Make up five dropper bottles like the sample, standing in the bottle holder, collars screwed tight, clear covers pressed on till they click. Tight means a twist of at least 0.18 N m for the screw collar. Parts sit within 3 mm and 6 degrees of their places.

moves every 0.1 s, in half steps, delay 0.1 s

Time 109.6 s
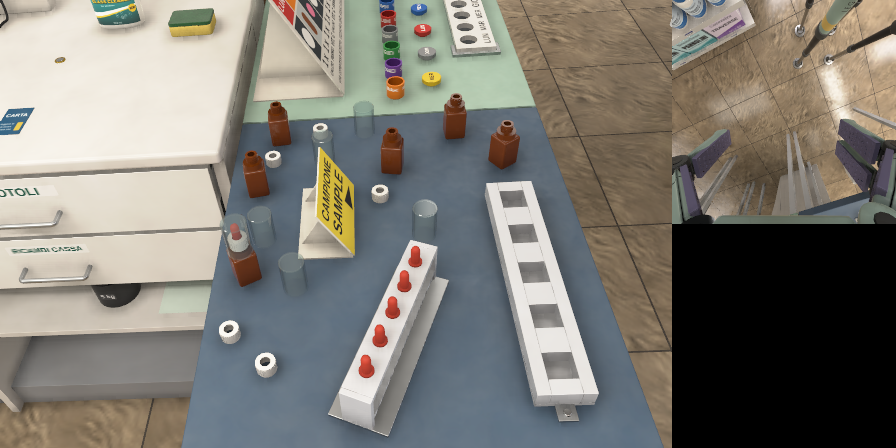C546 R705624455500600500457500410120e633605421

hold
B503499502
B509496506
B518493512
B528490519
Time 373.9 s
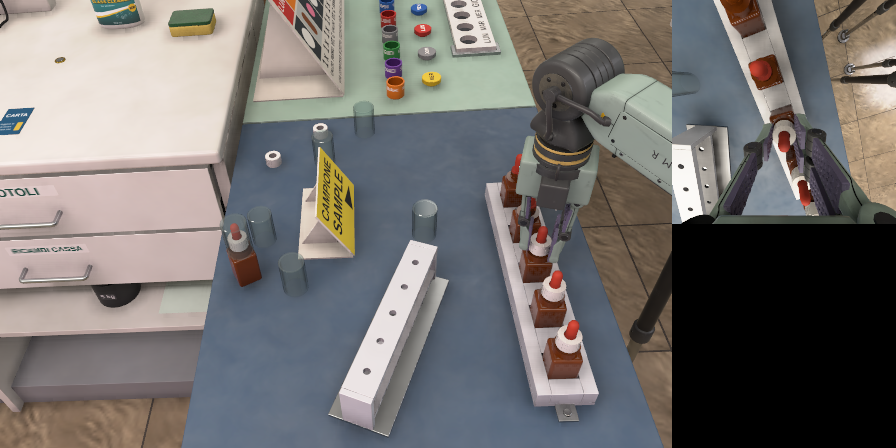C546 R557654388500600500593500463025e615611321

R498500501500540500500e500500500
R500500500501538502500e505492502
R500500500501538502500e496506497
R498500501500540500500e497502499
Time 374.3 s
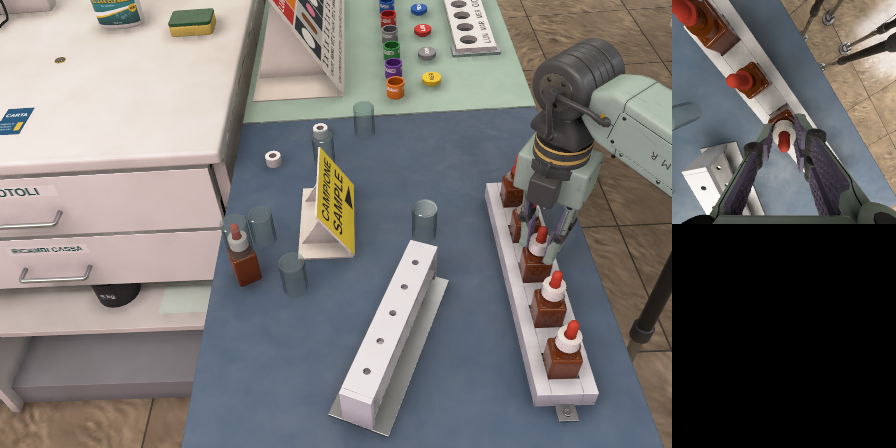C546 R557654388500600500578500437025e614612321

R498502501500540500500e504492505
R498502501501538502500e500502500
R498502501501538502500e496508497
R497502499500538500500e505494502
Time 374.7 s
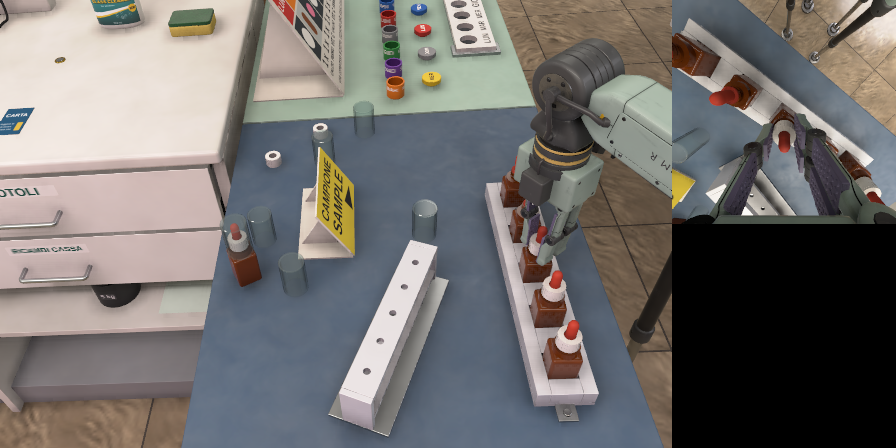C546 R557654388500600500556500417025e614612321

R497502499500538500500e503498501
R498502501501540502500e496510497
R500500500501540502500e504498500
R501500502500540500500e505494502
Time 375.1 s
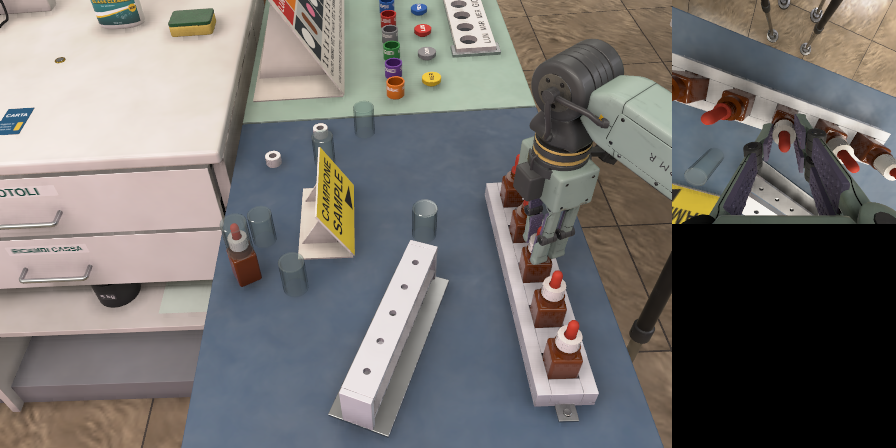C546 R557654388500600501529501404025e614613321

R501500502498538501500e495508498
R500500500500536500500e497506499
R500500500500522500500e504496500
R500500500500508500500e503496501
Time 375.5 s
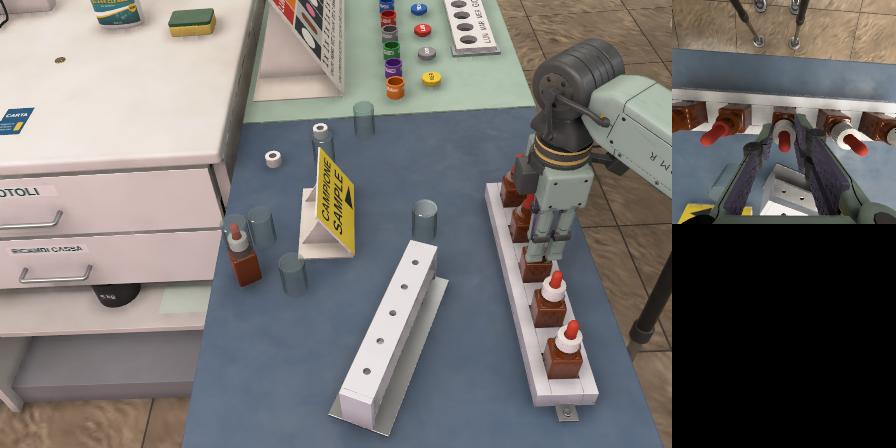C546 R557654388500600500503500400026e614613321

hold
hold
R500500500500516500500
R498500501500532500500e499504498
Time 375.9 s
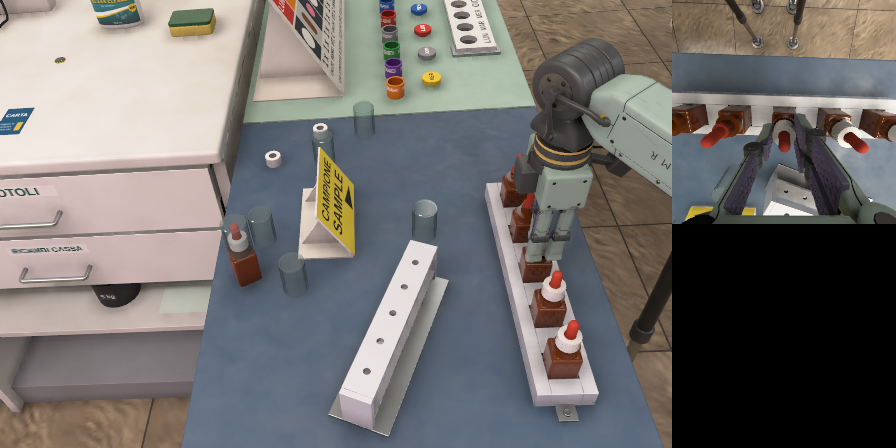C546 R557654388500600500501500400025e614612321

R498502501500538500500e507490501
R500502500500536500500e502498499
R500502500501522502500e498508496
hold
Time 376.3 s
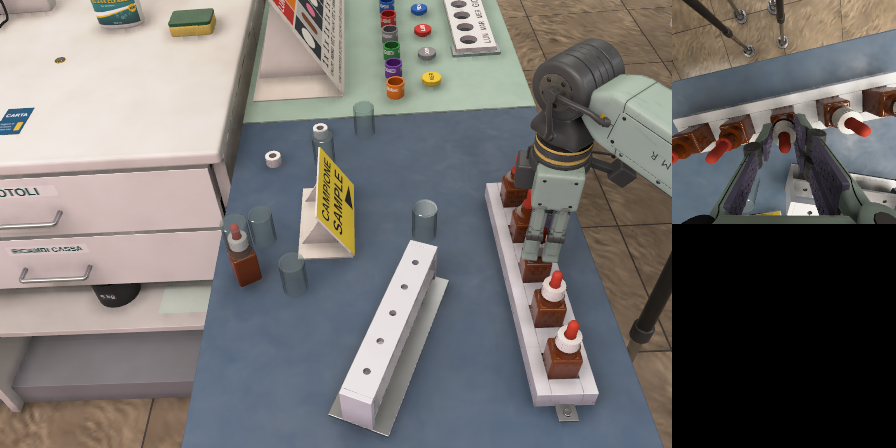C546 R557654388500600500477500403026e614612321

R498502501500502500500
hold
R498502501500504500500
R498502501500516500500
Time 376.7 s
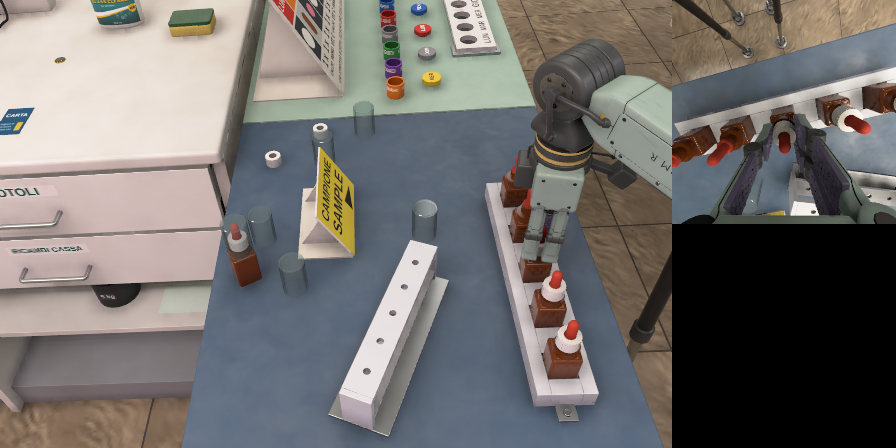C546 R557654388500600500473500404025e614613321

R500502500500530500500
R500502500500536500500
R499502498500534500500
R497502499500522500500
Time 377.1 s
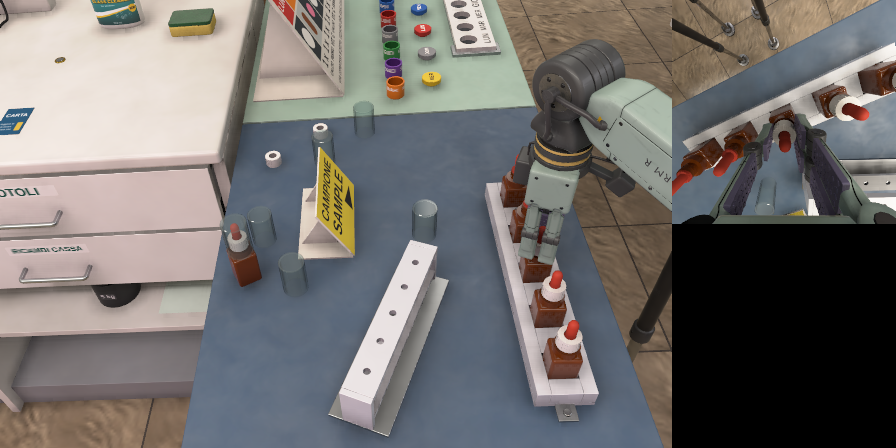C546 R557654388500600501453501412026e612617320

hold
hold
R500500500500500500492
hold
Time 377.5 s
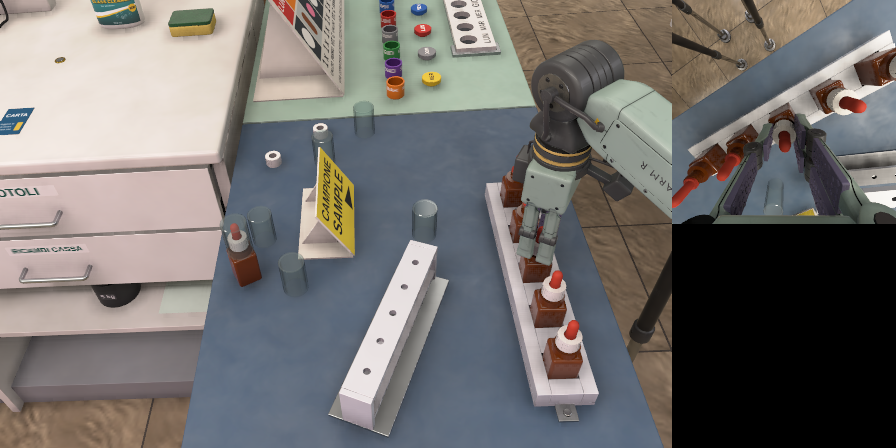C546 R557654388500600501448501415025e610619320

hold
hold
hold
hold
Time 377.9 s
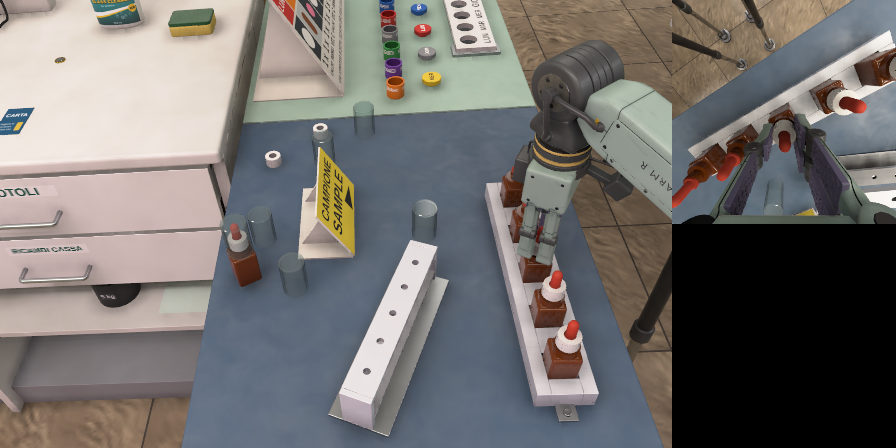C546 R557654388500600501448501415025e610619320

R500502500500508500500e501498502
R500502500500516500500
R500502500500520500500
R500502500500520500500
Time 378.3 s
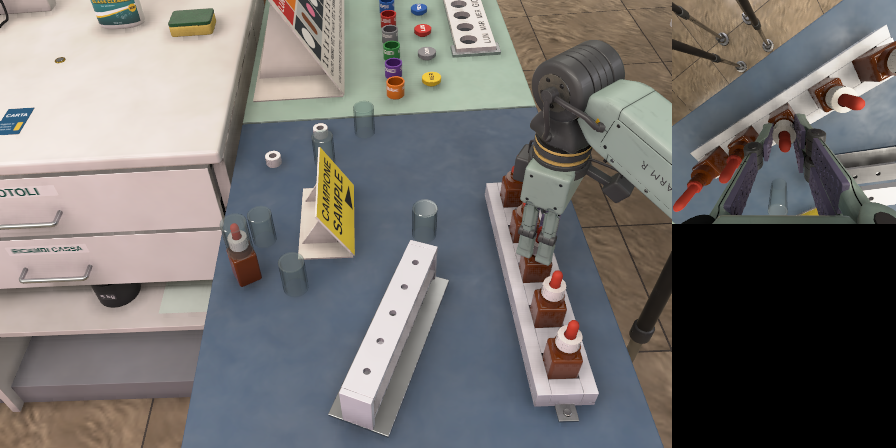C546 R557654388500600501442501418025e610619320

R498500501500520500500
R498500501498520501500
R498500501498514501500
R498500501501508502500
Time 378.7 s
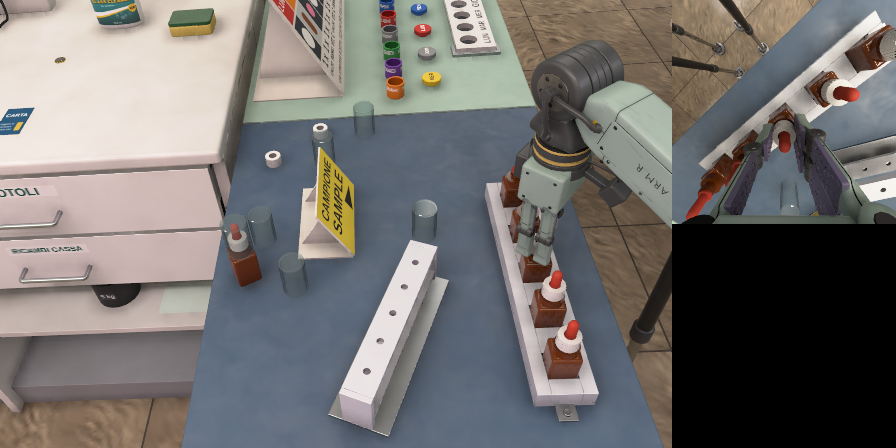C546 R557654388501600500433501426025e608621319

hold
hold
R498500501500502500517
hold
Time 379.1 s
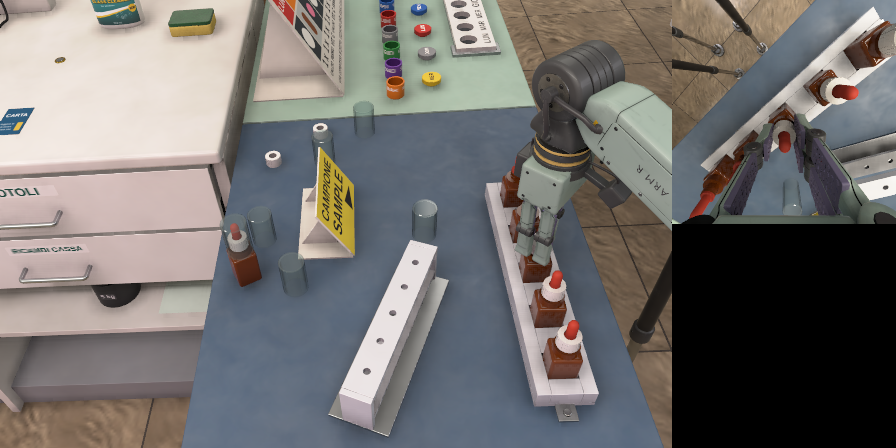C546 R557654388500600501432501427025e608622319

hold
hold
hold
hold
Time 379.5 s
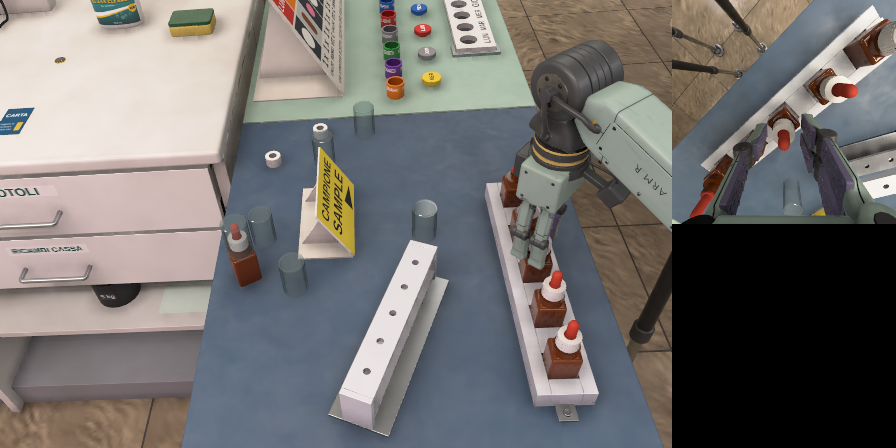C546 R556654388500600501431501427042e607622319

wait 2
R500484500500494500500
R502466499500486500500
R504446498500480500500e513454509
R502436499500474500500e515442513
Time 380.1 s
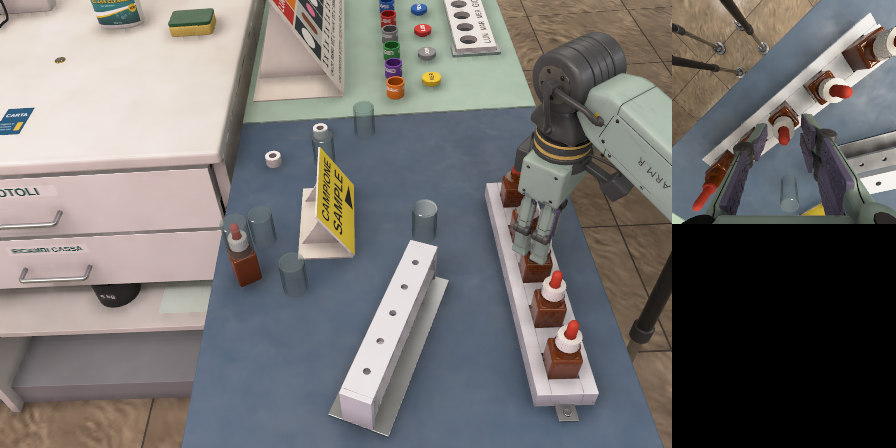C546 R557650388500600501435501424042e608619320

R488444512500468500500e500438518
R472464525500464500500e483438524
R457482535500462500500e469440528
R449494541500462500500e459446529
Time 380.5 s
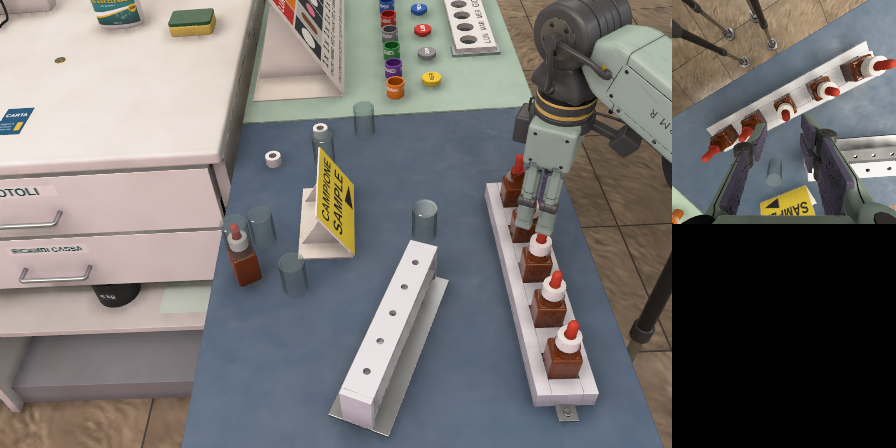C546 R554639390500600500454500411042e608606324

R447500542500462500500e439472525
R445502543501462502500e436482525
R445504543501462502500e440482527
R449504541501462502500e437490526
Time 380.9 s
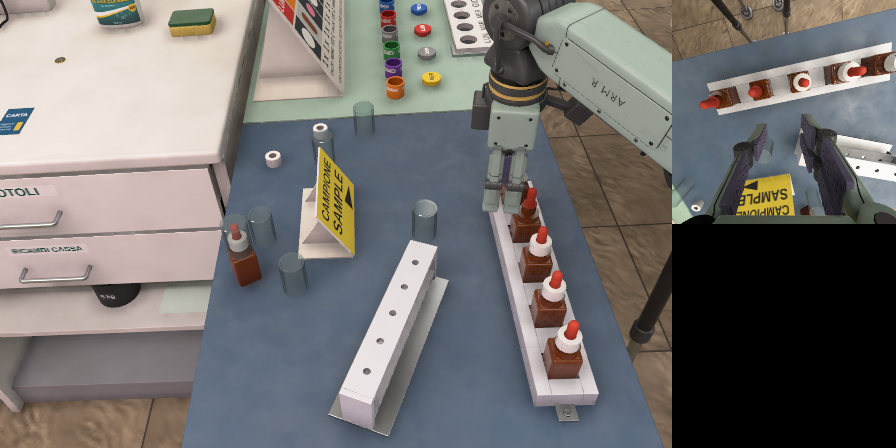C546 R543638399500600500481500402042e596598330

R449504541501460502500e435498527
R449504541501462502500e434504528
R450502543500462500500e435504532
R449502541500462500500e435508532
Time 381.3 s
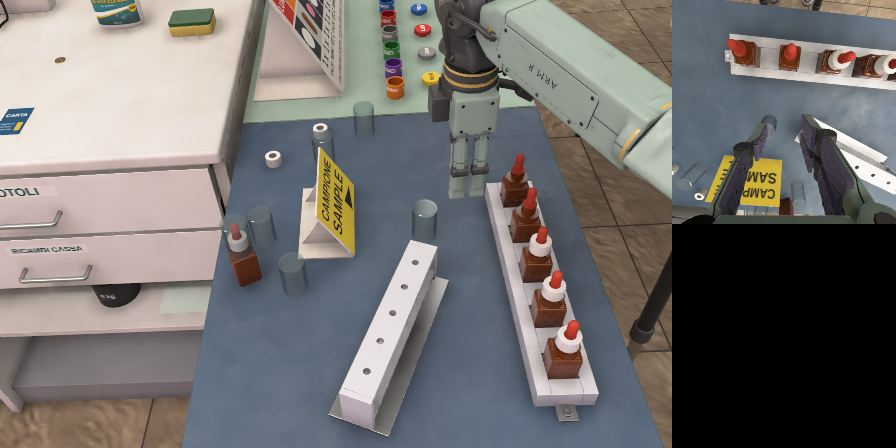C546 R533639407500600500507500400042e582597336

R451502540501462502500e446500535
R451502540499464503500e451502535
R451502542499464503500e447508537
R451502542501462502500e453504536
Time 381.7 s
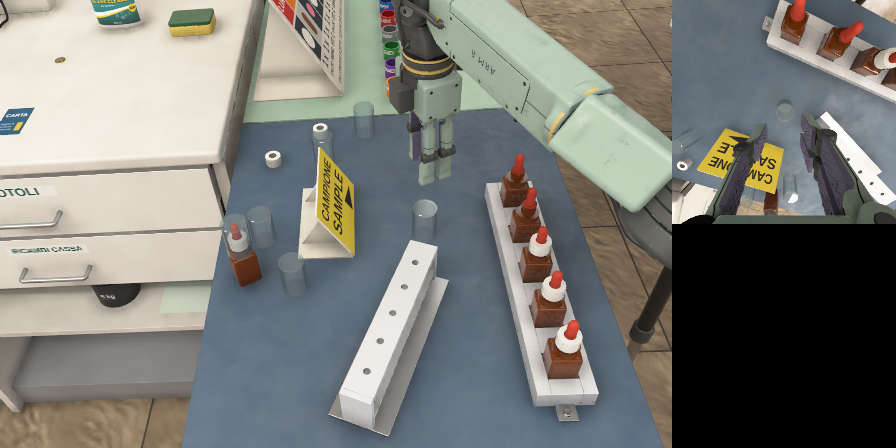C546 R520639417500600500539500408042e569597344

R451500540501462502500e451510537
R451500537501464502500e455510540
R451502540500464500500e463498543
R450502543501462502500
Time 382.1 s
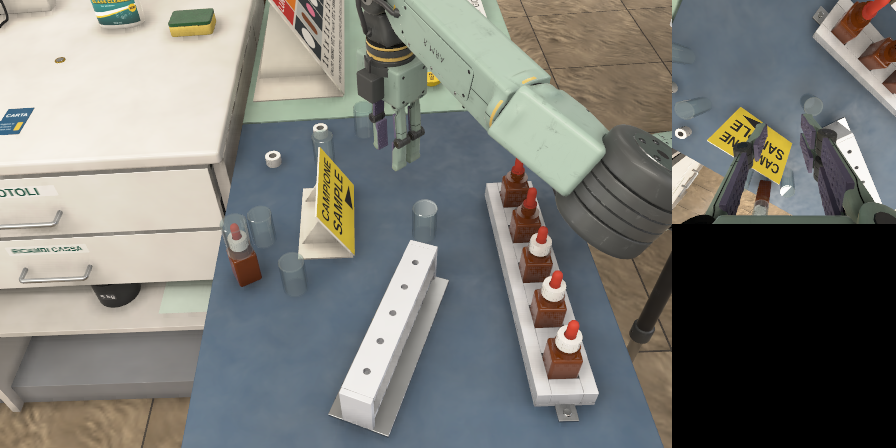C546 R509640426500600500563500422042e558599352

R451502542501462502500e467496547
R451502540501462502500e459516547
R449500541501462502500e460514551
R449500541499462503500e468500553
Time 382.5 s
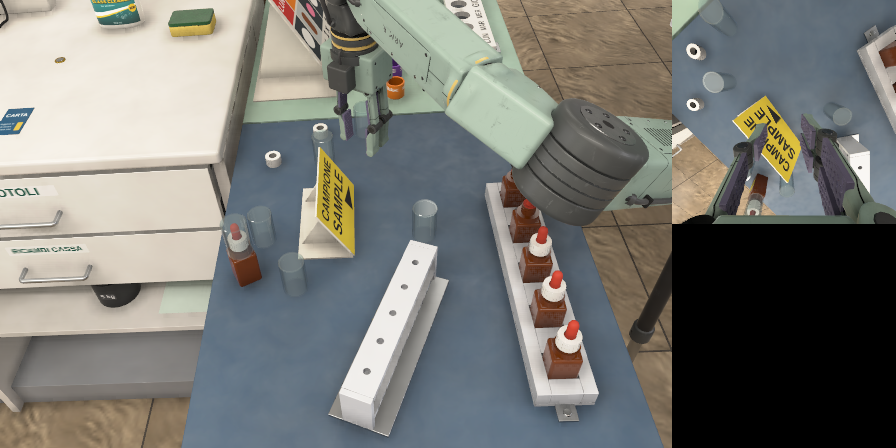C546 R499640434500600500581500441042e549599363

R449500541499462503500
R451504540501462502500
R452508539501462502500
R451510537501462502500
